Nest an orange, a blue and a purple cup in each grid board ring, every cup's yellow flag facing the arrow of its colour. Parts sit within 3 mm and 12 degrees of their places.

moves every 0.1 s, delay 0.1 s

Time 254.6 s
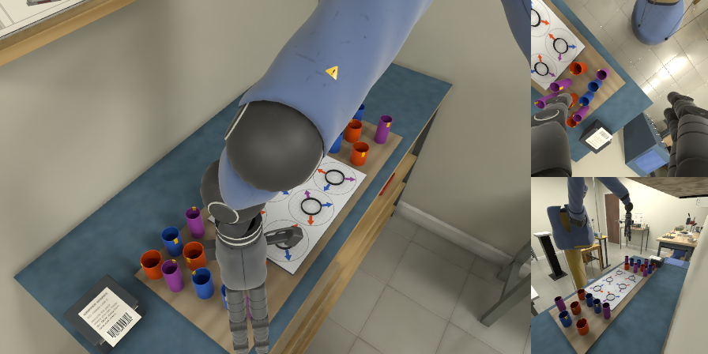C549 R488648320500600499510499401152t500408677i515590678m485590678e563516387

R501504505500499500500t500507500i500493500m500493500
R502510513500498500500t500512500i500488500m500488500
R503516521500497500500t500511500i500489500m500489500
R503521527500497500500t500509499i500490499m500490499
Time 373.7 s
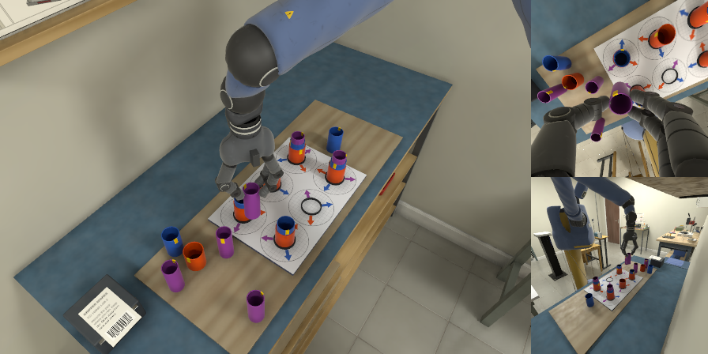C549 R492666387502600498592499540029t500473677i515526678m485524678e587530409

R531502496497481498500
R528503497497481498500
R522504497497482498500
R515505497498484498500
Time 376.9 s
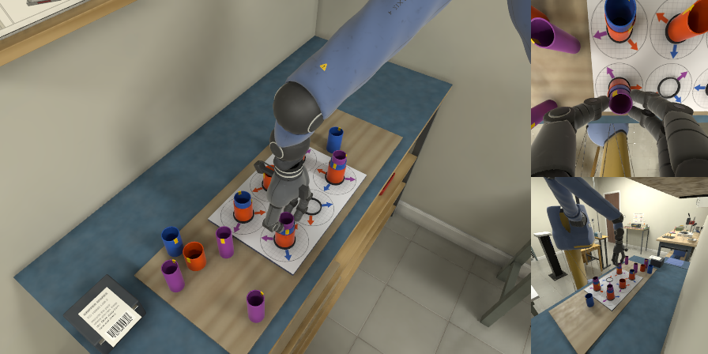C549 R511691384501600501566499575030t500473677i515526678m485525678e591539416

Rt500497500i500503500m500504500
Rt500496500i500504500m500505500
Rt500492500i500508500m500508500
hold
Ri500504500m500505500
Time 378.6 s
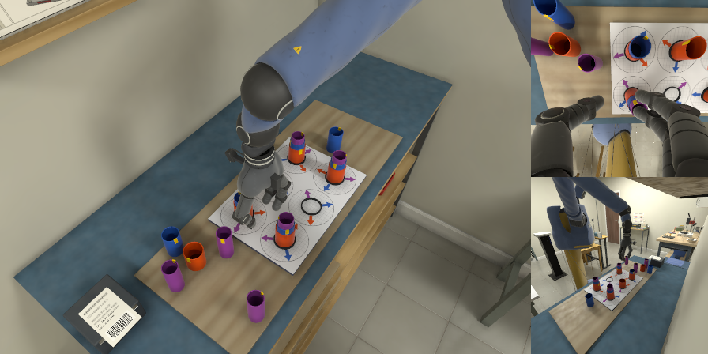C549 R493679381501600501567498574050t500463677i515535679m485535678e583533410

R461509491500502501500
R466509492500501502500
R474509493499501502500
R483508496499502502500
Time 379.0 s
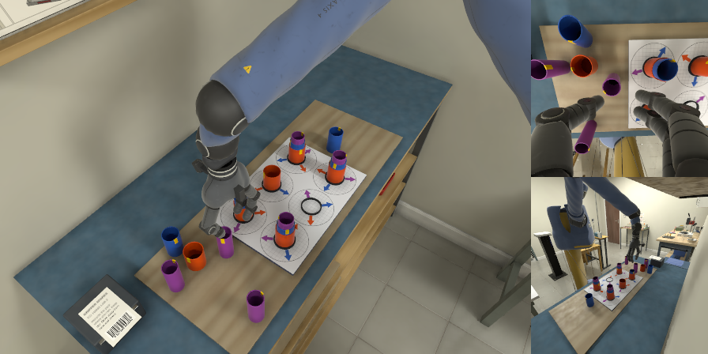C549 R477683378502600500569499573050t500463677i515535679m485535678e565536404

R490507498
R496504499
hold
hold
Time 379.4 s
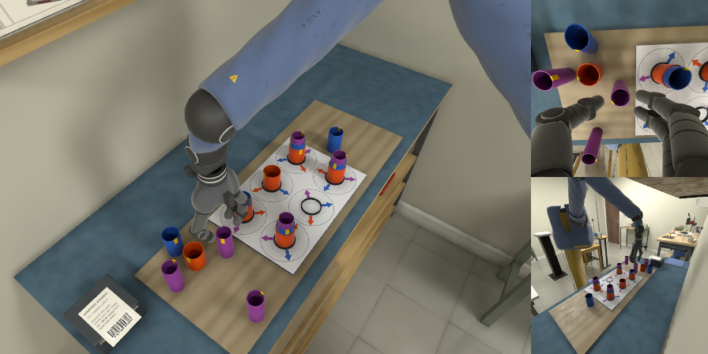C549 R472687378501600500570500572050t500463677i515535679m485535678e560538403

hold
R502505498
R502512498
R501513498
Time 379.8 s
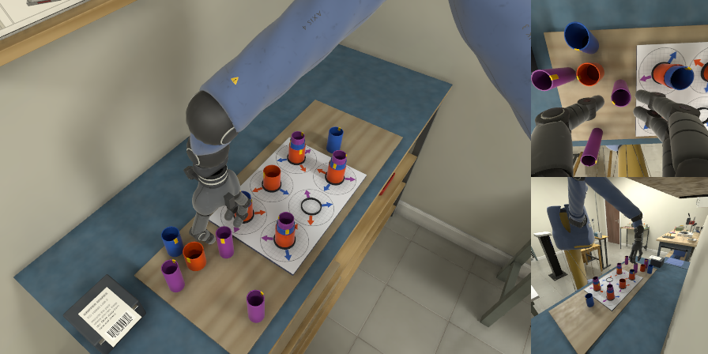C549 R472688377500600500570500572050t500463677i515535679m485535678e560539403

R501510499
R501508499
R502507499
R502504499
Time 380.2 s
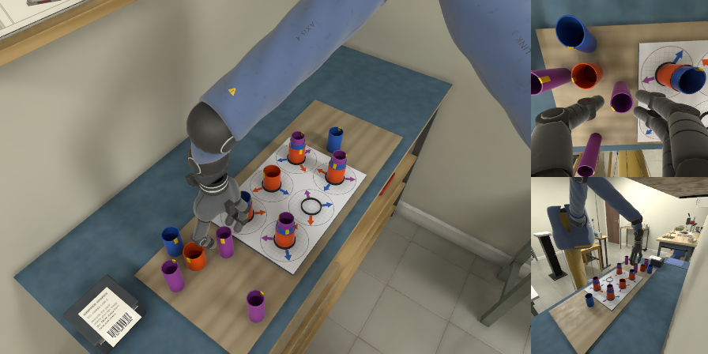C549 R472694377500600500570500572050t500463677i515535679m485535678e557542404

hold
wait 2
Rt500509500i500491500m500492500
Rt500512500i500487500m500488500
Rt500512500m500488500
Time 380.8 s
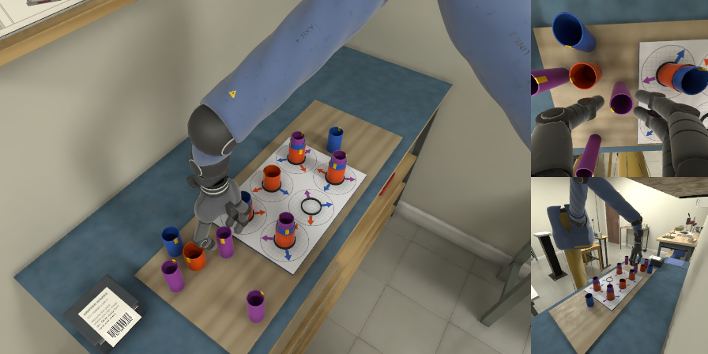C549 R472695377500600500570500572049t500463677i515535679m485535678e557542404

Rt500503499i500497499m500498500
Rt500505498i500495498m500498499
Rt500507497i500493497m500497498
R501493499500501500500t500506498i500495498m500497499
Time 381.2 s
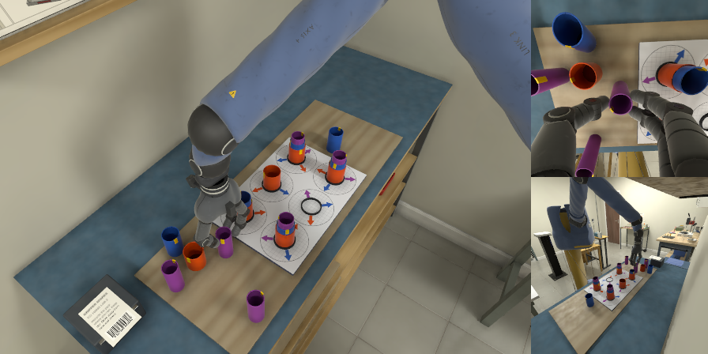C549 R472695377500600500570500572031t500472677i515526678m485526678e557542404

R501485500499503500500i500494498m500497499
R502475502499505499500
R503465504498507499500i500494499
R504458511498507499500t500506499
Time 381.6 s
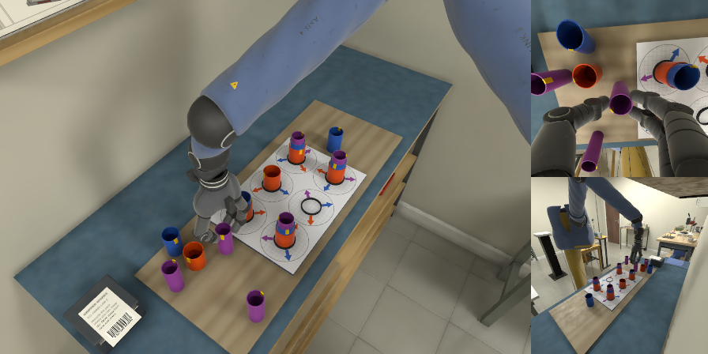C549 R473689378501600499573501569030t500473676i515526678m485525677e560540405

R507455521498507498500t500507498i500493498m500496499
R511459533498508497500t500508498i500492498m500495499
R513470542498508497500
R514483544499507498500
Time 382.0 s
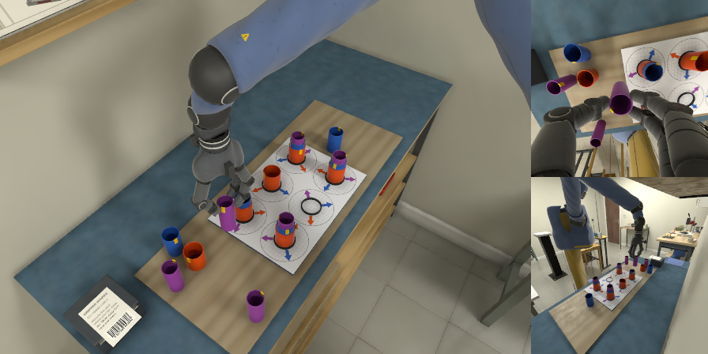C549 R476671387502600495580502560029t500473676i515526678m485525677e572535407

R513492540499507498500
R510500530499507497500
R507506519499506497500
R504506509t500507498i500493498m500496499
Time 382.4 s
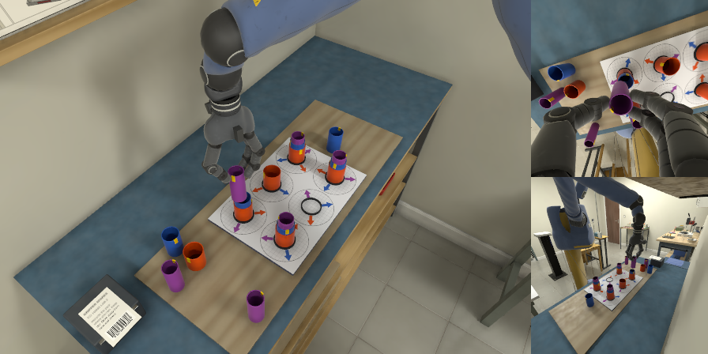C549 R481668404504600491586501551029t500473676i515526678m485525677e580536411

Rt500506498i500494498m500497499
R502498500501501500500
hold
hold
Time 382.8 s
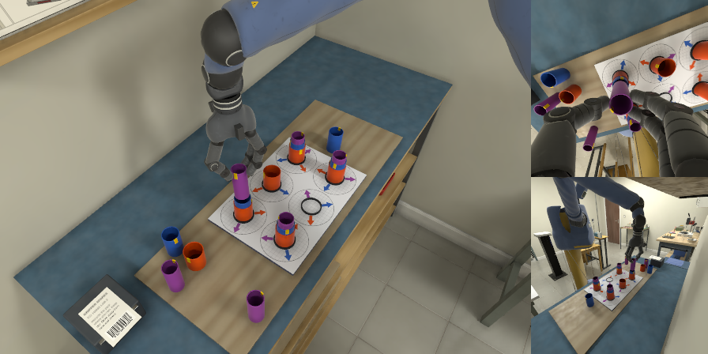C549 R482670406505599490588500548029t500473676i515526678m485525677e580537411

R501503500499500499500
R501507500498500499500
R501507500498500499500
R501503500
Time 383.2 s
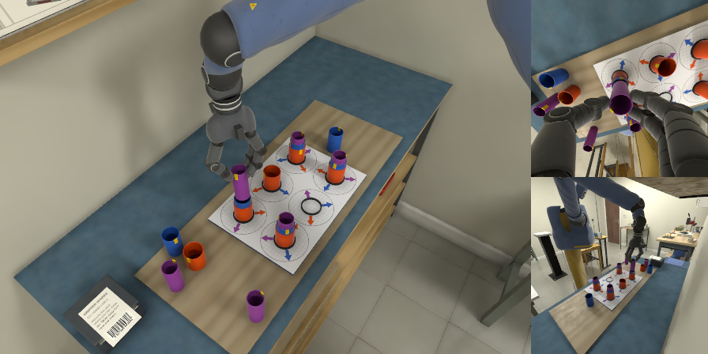C549 R482671406506599489588500547029t500473676i515526678m485525677e579538412

R501500501
R500499501501500501500
R502501498503500502500
R504504495505500503500
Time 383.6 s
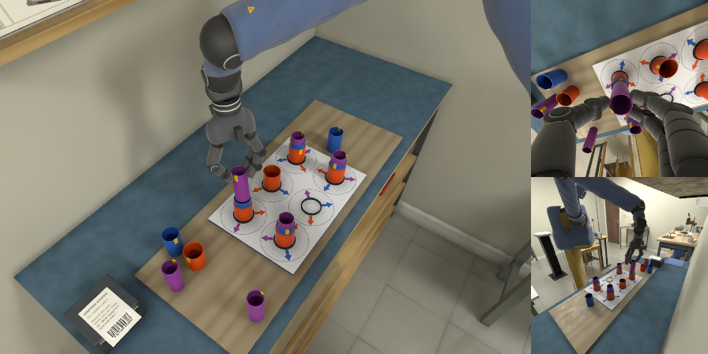C549 R482673407506599489588500548029t500473676i515526678m485525677e578539412

R505508493506500504500
R505513493506500504500
R504519495
R502524497
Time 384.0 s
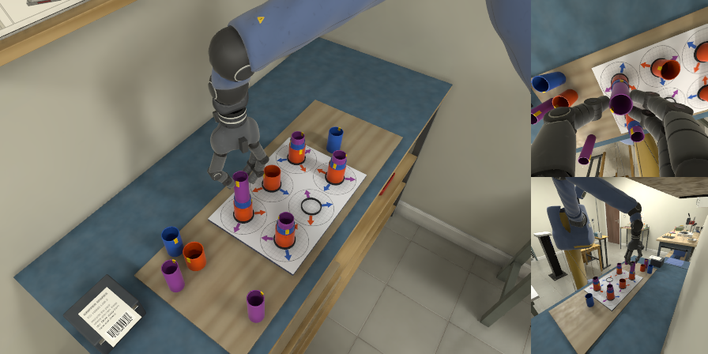C549 R483677405502600497588500547029t500473676i515526678m485525677e580540413

R501524499
R501520500
R502514499
R502508498
